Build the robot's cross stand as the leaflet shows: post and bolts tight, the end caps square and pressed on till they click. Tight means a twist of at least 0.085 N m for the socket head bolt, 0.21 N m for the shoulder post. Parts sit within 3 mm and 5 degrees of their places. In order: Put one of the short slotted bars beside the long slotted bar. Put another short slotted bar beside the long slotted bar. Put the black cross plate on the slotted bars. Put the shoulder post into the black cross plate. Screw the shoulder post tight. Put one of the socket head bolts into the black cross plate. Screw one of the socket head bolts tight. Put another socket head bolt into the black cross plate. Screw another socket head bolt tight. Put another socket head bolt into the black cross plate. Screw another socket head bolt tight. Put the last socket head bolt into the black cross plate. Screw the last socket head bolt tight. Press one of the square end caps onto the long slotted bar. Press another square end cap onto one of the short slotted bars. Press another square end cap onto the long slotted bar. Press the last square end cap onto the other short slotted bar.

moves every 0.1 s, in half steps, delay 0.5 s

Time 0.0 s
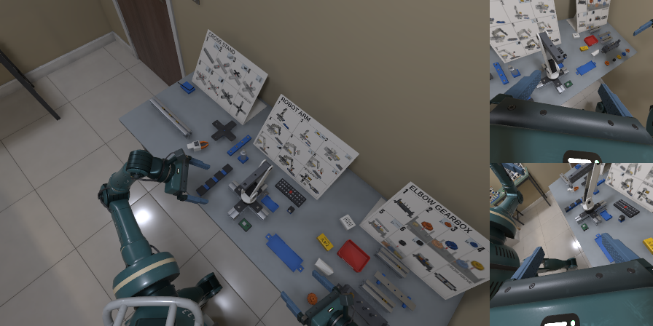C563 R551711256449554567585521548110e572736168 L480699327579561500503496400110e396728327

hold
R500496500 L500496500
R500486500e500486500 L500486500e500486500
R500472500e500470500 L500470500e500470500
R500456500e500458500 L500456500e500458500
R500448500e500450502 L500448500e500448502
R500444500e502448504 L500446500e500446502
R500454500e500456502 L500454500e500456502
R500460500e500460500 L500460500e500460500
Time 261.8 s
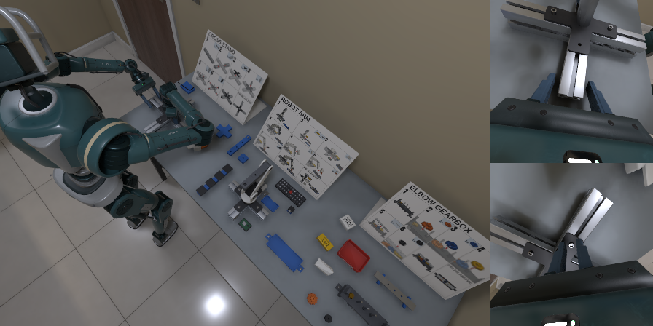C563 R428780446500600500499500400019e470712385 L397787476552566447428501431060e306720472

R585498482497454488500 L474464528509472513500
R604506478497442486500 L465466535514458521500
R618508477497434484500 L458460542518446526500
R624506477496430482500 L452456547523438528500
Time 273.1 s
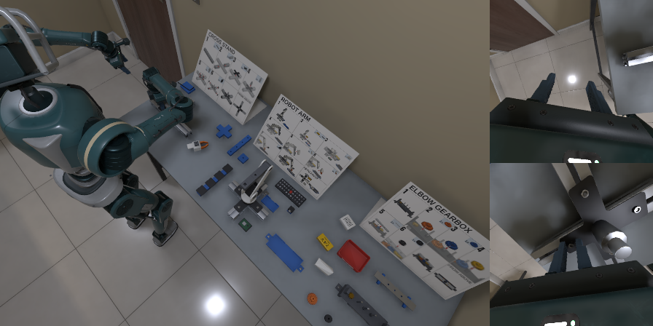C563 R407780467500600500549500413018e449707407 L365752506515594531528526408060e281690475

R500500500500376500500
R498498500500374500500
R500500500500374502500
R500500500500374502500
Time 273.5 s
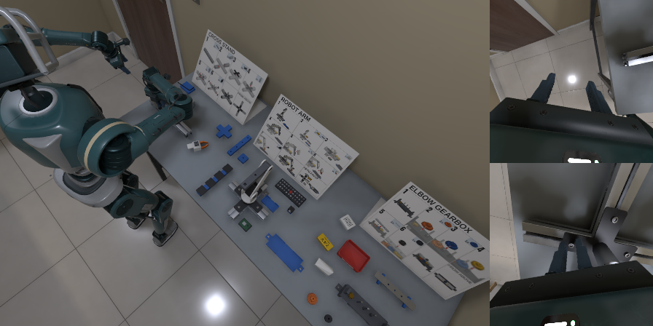C563 R407779467500600500598500478018e449705408 L365752506515594531528526408060e281690475

R502500500500374500500
R500498500502374500500
R500500498502374500500
R500500500500374500500
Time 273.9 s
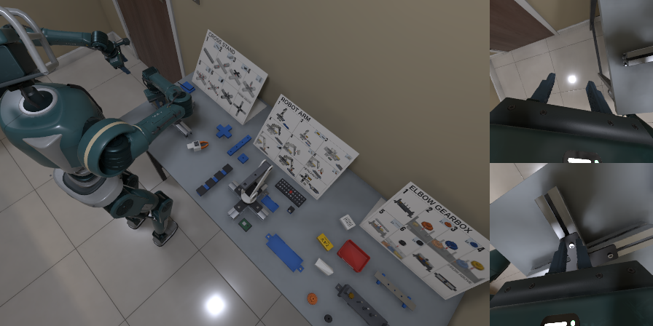C563 R407779467500600500578500562018e449703409 L365752506515594531528526408060e281690475

R500500500500376500500
R500498500500376500500
R500500500500374500500
R500500500500380500500
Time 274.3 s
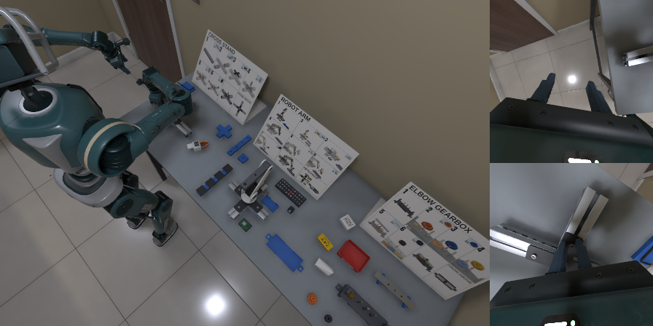C563 R407779467500600500500500600018e449701410 L365752506515594531528526408060e281690475

R500500500500408502500
R500498500500440502482
R500500500500470500500
R500500500
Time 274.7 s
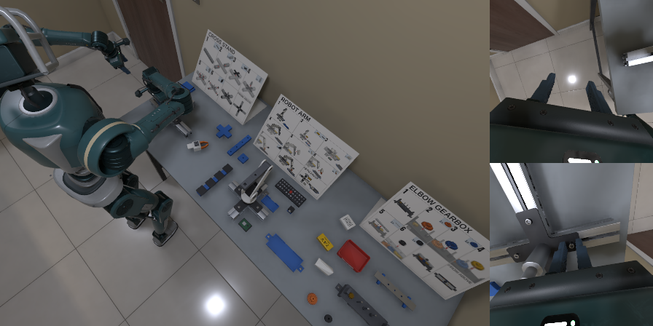C563 R407779467501600500422500563018e449699410 L365752506515594531528526408060e281690475

hold
R500502500500510500500
R500502500500550500500
R500502500500596500500
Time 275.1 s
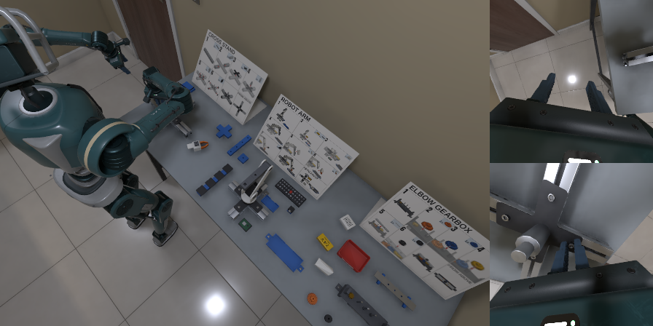C563 R407779467500600500400500509009e449699410 L365752506515594531528526408060e281690475

R500502500500620500500
R500502500500626500500
R500502500498626500500
R500502500498626500500
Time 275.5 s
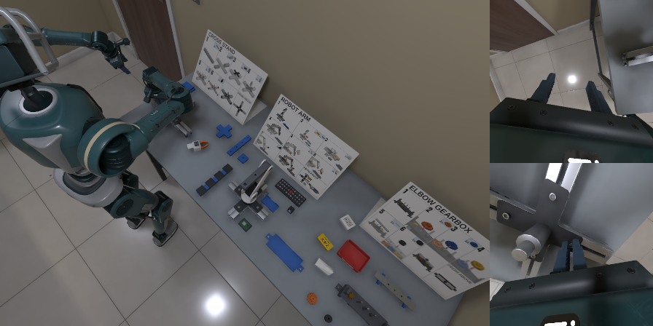C563 R407779467500600500401500513007e449699410 L365752505515594531528526408060e281690475

R500502500498624500500
R500502500500626500500
R500502498500626500500
R500502498498626500500
